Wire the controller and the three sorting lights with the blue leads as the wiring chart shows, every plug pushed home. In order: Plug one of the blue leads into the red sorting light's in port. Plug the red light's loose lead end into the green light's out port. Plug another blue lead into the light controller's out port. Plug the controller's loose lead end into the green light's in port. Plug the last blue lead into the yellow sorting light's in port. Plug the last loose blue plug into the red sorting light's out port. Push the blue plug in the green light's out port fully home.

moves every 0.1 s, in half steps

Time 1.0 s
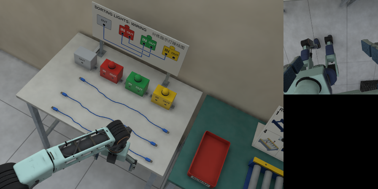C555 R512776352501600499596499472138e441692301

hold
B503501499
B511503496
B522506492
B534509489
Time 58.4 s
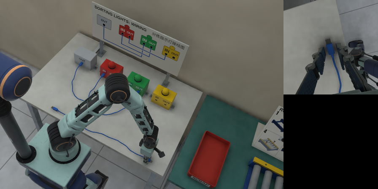C555 R561859390509599495454499411030e509714402

hold
hold
R500500500500500500470
hold
hold
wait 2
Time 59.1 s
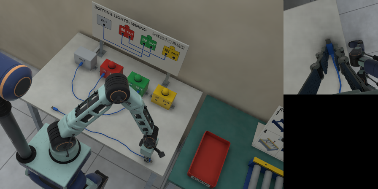C555 R561859390509599495454499411014e509714402

hold
R501494502
R501486502
R501476506500496500500
R502470512500488500500
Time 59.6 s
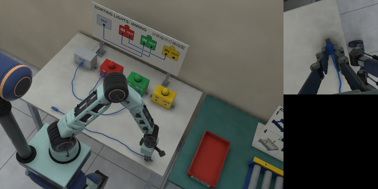C555 R561856391509599495455500411014e507712402

R502466517500478500500
R503468519500472500500
R503472521499468503500
R501472522499468503500
R499474519500472500500
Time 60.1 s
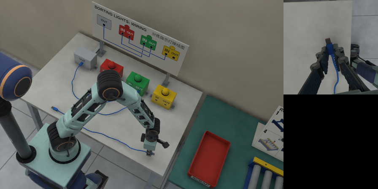C555 R562847397509600497479499402014e501708400

R498480513502478499500
R499488507500486500500
R501496502500494500500
hold
hold
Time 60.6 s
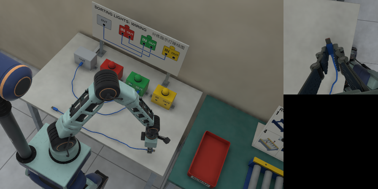C555 R562844399510599498491499400014e499706399

hold
R499500514500494500500
R499498528500486500500
R503498544500476500500
R505500554500470500500
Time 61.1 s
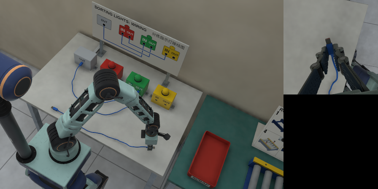C555 R562844404510599500501500400014e499706400

R507500562500466500500
R505498568500464500500
R503498572500464500500
R501500572502462499500
R504500573502462499500
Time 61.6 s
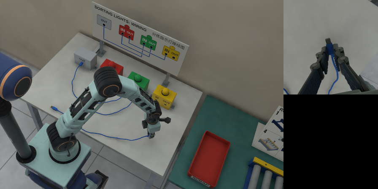C555 R563844423510599503534499406014e500708404

R504500571500464500500
R505500572500464500500
R503502572503462501500
R505500568502462499500
R507498567500464500500
